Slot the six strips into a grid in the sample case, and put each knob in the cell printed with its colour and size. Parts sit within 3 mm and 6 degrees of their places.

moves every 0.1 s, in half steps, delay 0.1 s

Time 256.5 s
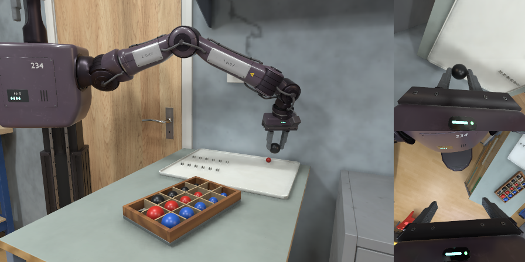C512 R376471424500600500599500511110e303433446 L565565480497595531400500491037e489472471

L420496432500498500500e471450482
L420498432500496500500
L420498432
L420498432500498502500
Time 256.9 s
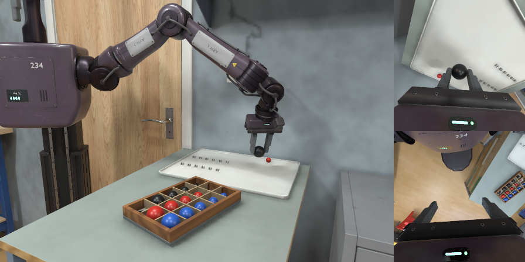C512 R376471425500600500599500511110e303433446 L550565467497595531401501489037e482461469

L421498430
L421498430500496500500
L420498432e488488493
L420498432e500498506
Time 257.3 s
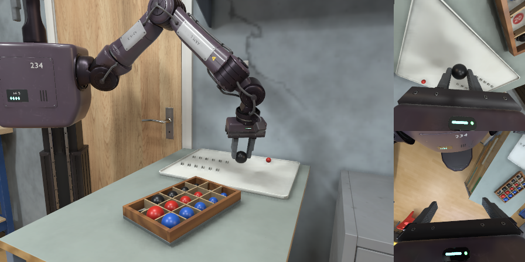C512 R376471424500600500599500511110e303433446 L532565451496595532401501487037e477455467

L422498433500498502500e508506507
L422498433500496502500e510512499
L422498433500496500500e507512488
L422498433500496500500e500510478
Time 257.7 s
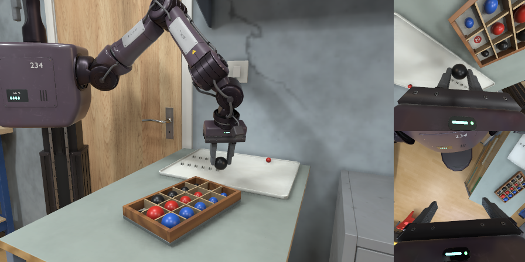C512 R376471425500600500599500511110e304433446 L515565436496595531401500485037e479456468

L420496432e502516474
L420496432500498500500e498516470
L422498433e495516462
L422498433498498502500e493518457
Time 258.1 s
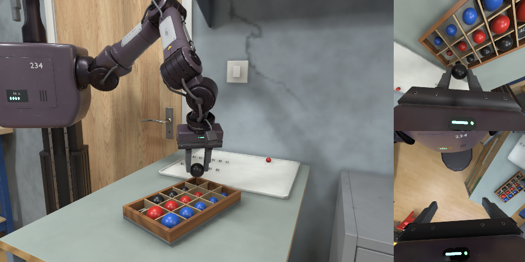C512 R376471424500600500599500511110e303433446 L495565418495595531401501483037e478459462

L421498430498496502500e485514451
L420498432500496500500e478512444
L426498437e481520449
L434502443498498500500e483522455
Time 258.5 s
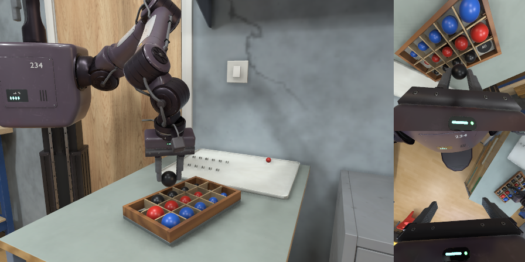C512 R376471424500600500599500511110e304433447 L478565404494595531402501481037e474462451

L447506456
L458508467500498502500
L470510476
L479512485
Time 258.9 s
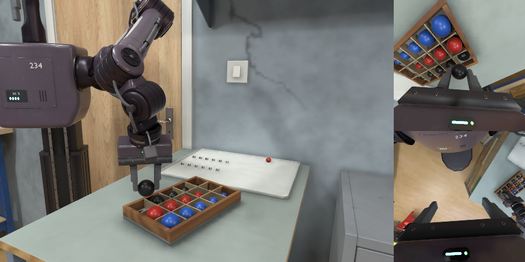C512 R376471425500600500599500511110e304433447 L471567397493595531402500480037e470465444

L488510493
L494508500
hold
hold
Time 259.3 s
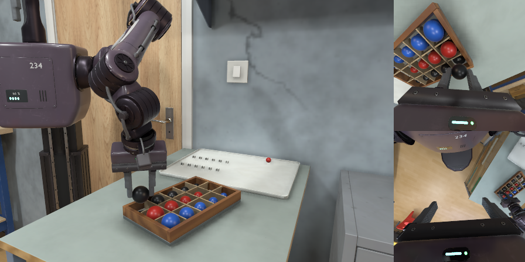C512 R376471425500600500599500511110e304433447 L469569396493595531402500480037e470466443

L498498502
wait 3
L500498502
L502498502
hold
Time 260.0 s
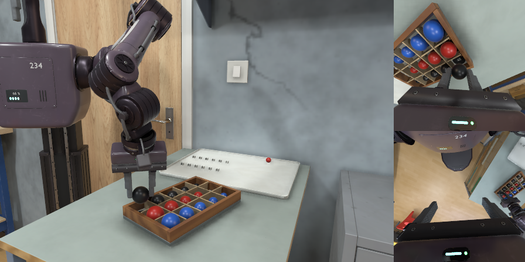C512 R376471425500600500599500511110e304433447 L470569395493595531402500480037e470466443

hold
hold
L498508504
L498518504
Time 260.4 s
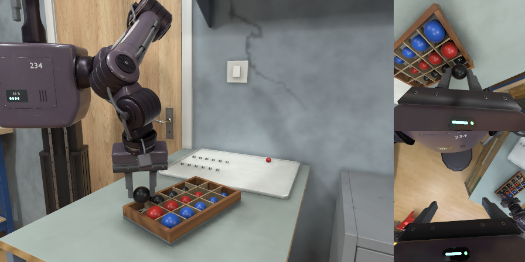C512 R376471425500600500599500511110e304433447 L470570395493595531402500480037e470466443

L498520504
L498516502
L498510502
L498504502
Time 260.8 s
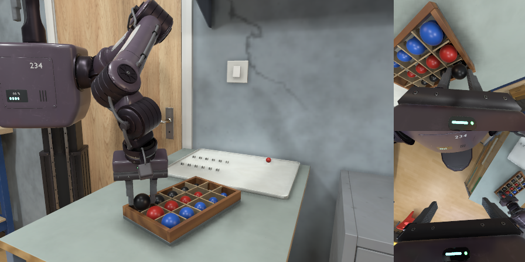C512 R376471424500600500599500511110e304433447 L470574396493595531402500480037e471469442

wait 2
L498498504500500500514
L498498504500500500505
L498498502
hold
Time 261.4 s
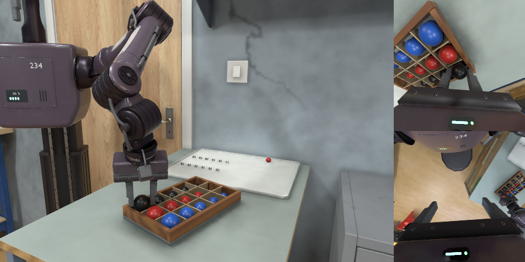C512 R376471425500600500599500511110e304433447 L470575396493595531402500480042e471469442

hold
hold
hold
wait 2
L498484502
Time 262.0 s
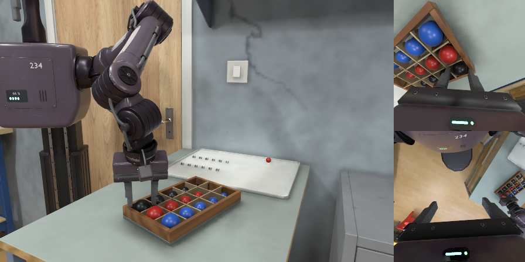C512 R376471425500600500599500511110e304433447 L470575396493595531402500480042e471469441

L500470506500500498490
L515464521
L531466538498502500500
L550476556
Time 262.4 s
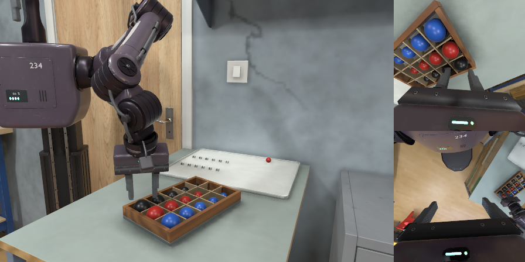C512 R376471424500600500599499511110e304433447 L472569398494595531402500480038e473464447

L565486571500502500500
L571494577500504500500e536500557
L569496577500504500500
L569498577500504498500
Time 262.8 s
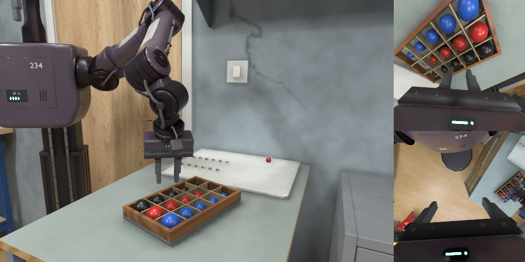C512 R377471425500600500599500511110e304433447 L488567413494595530402499482032e481463461

L569498577498504498500
L569500579e511492549
L569498579500504500500e502486536
L571496577500506498500e502490534
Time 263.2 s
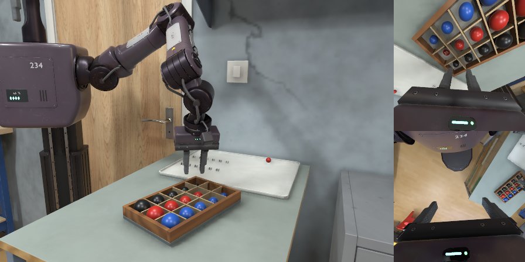C512 R376471425500600500599500511110e303433446 L504567430495596529401499485032e484461474

L571498577
L571498579500502498500
L571498579500504500500
L569498577498504500500
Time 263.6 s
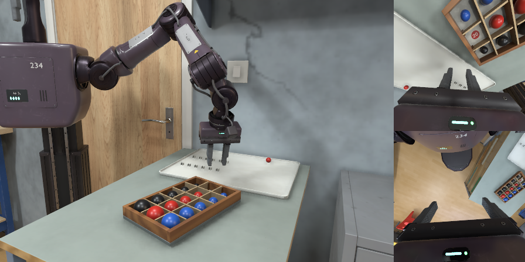C512 R376471425500600500599499511110e303433446 L523567449496596529401499488032e485461482

L569498577498504498500
L569498579500504498500
L569498579500504498500
L569498577
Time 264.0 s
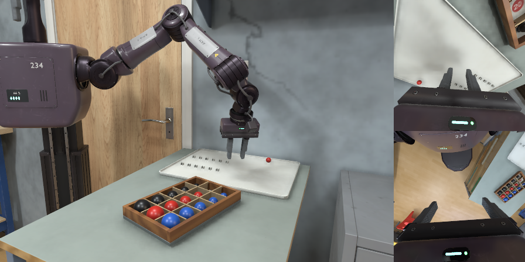C512 R376471425500600500599499511110e303433446 L537567464497596528400500491032e486462486

L569498577498504500500
L571500577
L571498577500504498500
L567498573500504498500
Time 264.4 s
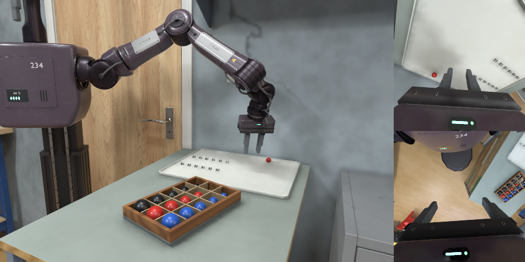C512 R376471425500600500599499511110e303433446 L554567481497596527400499493032e489467486

L562498566498504498500
L548504555
L535508545
L526510532500502500500
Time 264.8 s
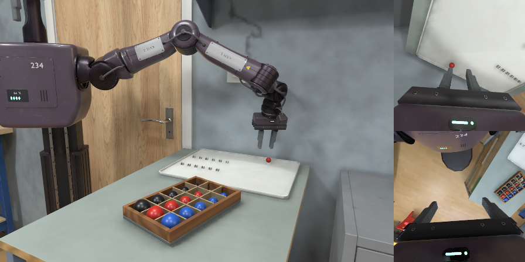C512 R376471425500600500599500511110e303433446 L568568495499596527400500496032e493475485

L517512521
L507512515
L502508506
hold
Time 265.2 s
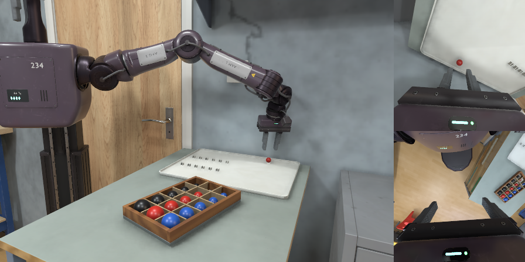C512 R376471424500600500599500511110e303433446 L571571498498596527400499497032e494480485

L496498502
hold
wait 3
L494498502
hold
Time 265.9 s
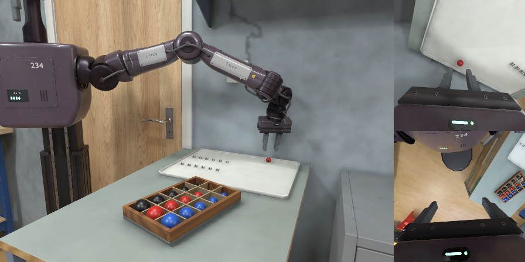C512 R376471425500600500599500511110e303433446 L571571498499596527400500496032e494480485

hold
hold
L496500504500504500500
L496502504500508500500
L496504504500510498500
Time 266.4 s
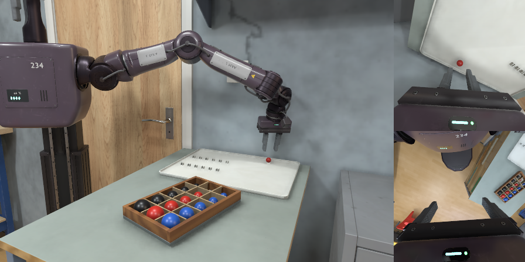C512 R376471425500600500599500511110e303433446 L571572498499596527400499499032e494480485

L494506504500512498500
L494514504500510500500
L496522504500506500500
L496526504
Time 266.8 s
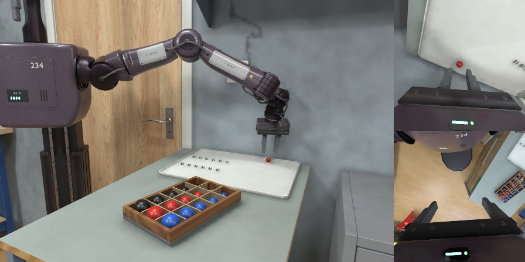C512 R376471425500600500599500511110e303433446 L570575498502596527400500506032e494480487

L498524502
L498520502
L496516504
L496508502
